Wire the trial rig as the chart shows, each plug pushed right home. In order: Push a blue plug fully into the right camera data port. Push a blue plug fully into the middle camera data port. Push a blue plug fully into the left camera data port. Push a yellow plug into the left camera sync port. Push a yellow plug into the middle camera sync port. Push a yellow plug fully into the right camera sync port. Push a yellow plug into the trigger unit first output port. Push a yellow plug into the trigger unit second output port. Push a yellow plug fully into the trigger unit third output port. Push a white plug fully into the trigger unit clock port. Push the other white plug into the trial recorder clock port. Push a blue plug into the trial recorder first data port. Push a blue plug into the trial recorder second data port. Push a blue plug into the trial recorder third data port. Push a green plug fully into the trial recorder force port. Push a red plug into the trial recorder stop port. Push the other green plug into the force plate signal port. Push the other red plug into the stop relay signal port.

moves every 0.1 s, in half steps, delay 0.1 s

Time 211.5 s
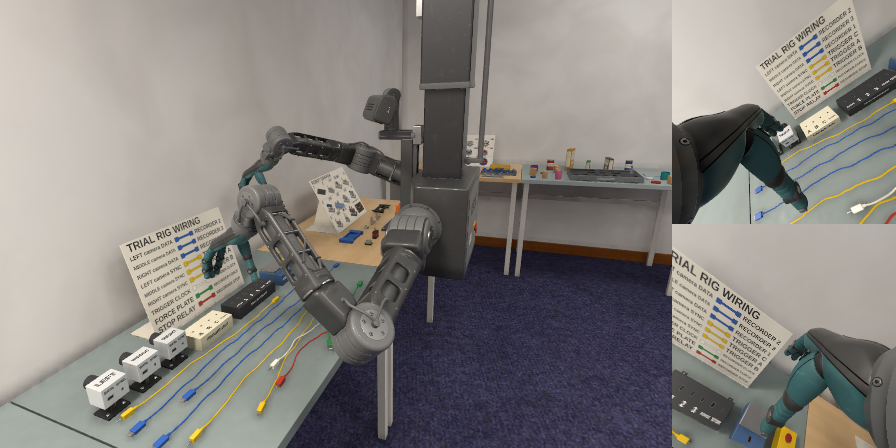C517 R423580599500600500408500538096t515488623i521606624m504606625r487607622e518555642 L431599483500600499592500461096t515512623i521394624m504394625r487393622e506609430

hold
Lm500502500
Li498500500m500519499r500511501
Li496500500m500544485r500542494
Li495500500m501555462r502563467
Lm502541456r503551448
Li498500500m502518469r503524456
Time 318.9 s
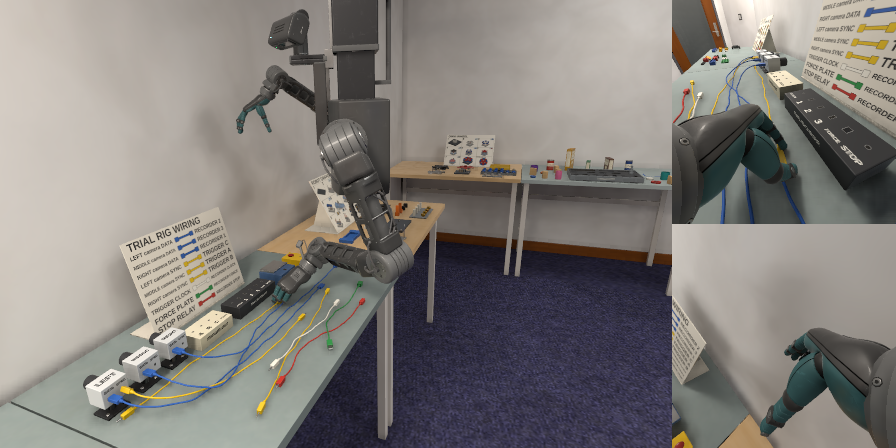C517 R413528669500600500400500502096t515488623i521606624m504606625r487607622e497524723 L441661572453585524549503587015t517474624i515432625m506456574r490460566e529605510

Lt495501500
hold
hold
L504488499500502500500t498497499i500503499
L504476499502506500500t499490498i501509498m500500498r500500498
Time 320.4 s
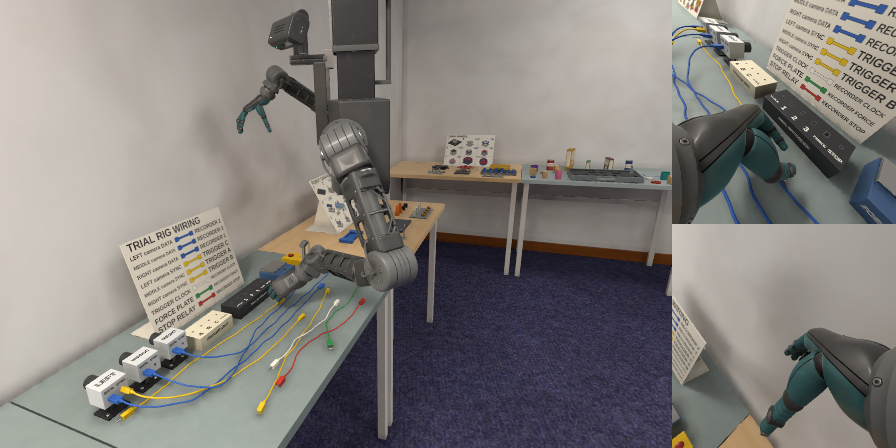C517 R413528669500600500400500502096t515488623i521606624m504606625r487607622e497524723 L441654569468567567580482557013t515473624i516434625m506456574r490460566e526596479

L494496490524532503500
L496496491524532501500
L494498490525532499500
L492496490522534501500
L492498490520534501500
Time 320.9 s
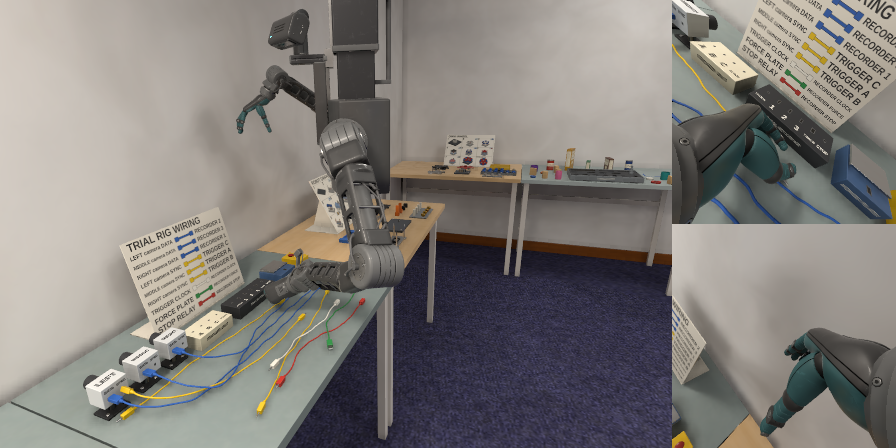C517 R413528669500600500400500502096t515488623i521606624m504606625r487607622e497523723 L441652568489550586593474527013t515473624i516434625m506456574r490460566e515588464

L494500492517536498500
L492500490515538497500
L490498490511538498500
L492496490506538501500
L492494490501538504500
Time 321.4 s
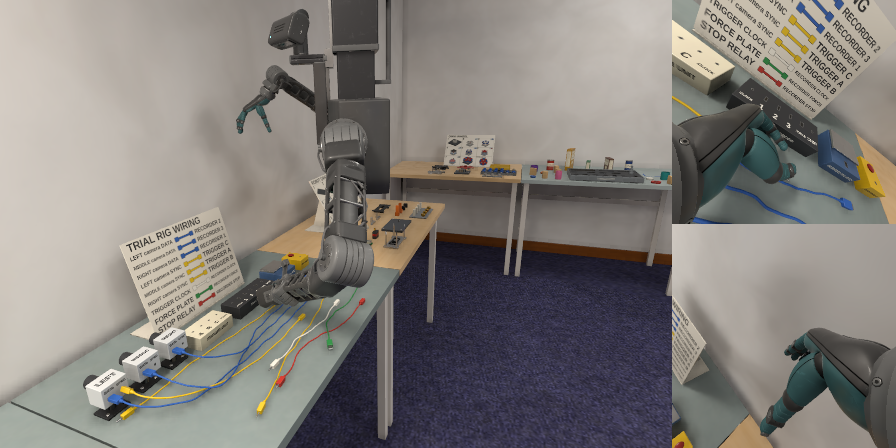C517 R413528669500600500400500502096t515488623i521606624m504606625r487607622e497523723 L441652566518539590596471493013t515473624i516434625m506456574r490460566e499581456

L492494490494538507500
L494494488489536512500
L496494491484532517500
L498496491481526522500
L497496493482522527500
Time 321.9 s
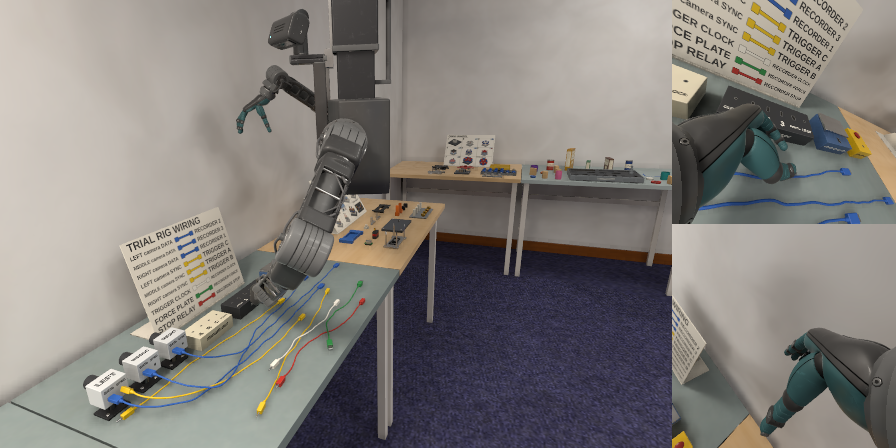C517 R413528669500600500400500502096t515488623i521606624m504606625r487607622e497523723 L441651562540549578592479466013t515473624i516434625m506456574r490460566e478571452

L500500492481518530500
L501500494483516531500
L503500497483514531500
L503502497486512527500
L503502497486510524500
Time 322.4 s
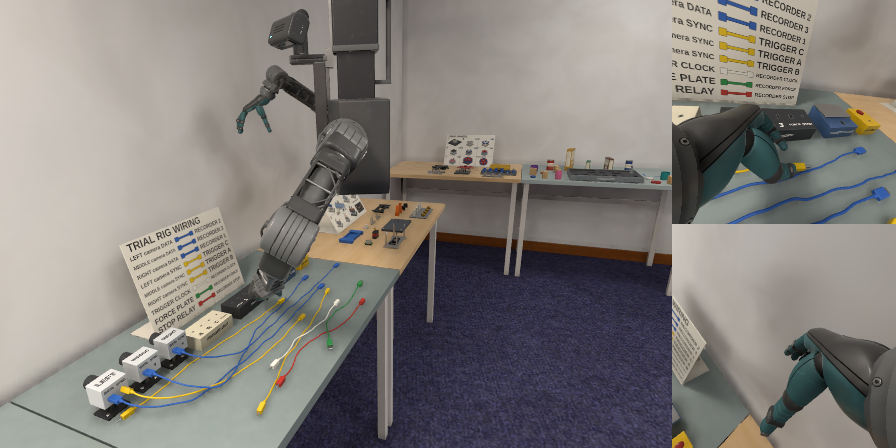C517 R413528669500600500400500502096t515488623i521606624m504606625r487607622e497523723 L440652560534570563589497455013t515473624i516434625m506456574r490460566e471565451

L501506496490508516500e483490502
L500508500494504509500
L500508500497502503500
hold
hold
